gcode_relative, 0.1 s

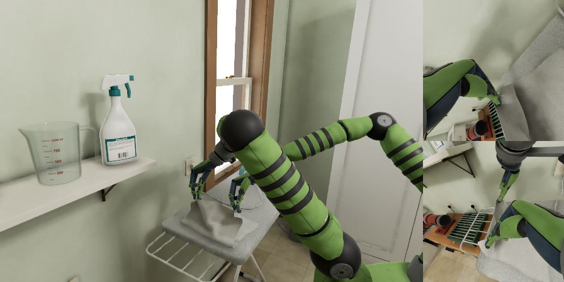R 373 402 1007, -57 44 -70, 67 74 -8, 0, tips 16 27 146, 16 42 143, 7 36 71. L 479 528 1010, -40 30 -86, -68 -73 6, 0, tips 16 -29 147, 15 -45 144, 6 -36 68. Camera -412 670 1487, 94 -21 -27, -21 -98 1

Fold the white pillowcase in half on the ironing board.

T1 G91 G1 X9.3 Y-8.2 Z-5.3 A1.2 B0.7 C0.3 S0.3
T2 G91 G1 X8.3 Y-8.2 Z-5.7 A2.3 B2.3 C0.0 S0.0
T2 M100 (thumb) 0.0 4.7 0.4
T2 M100 (index) -1.0 -4.1 2.1
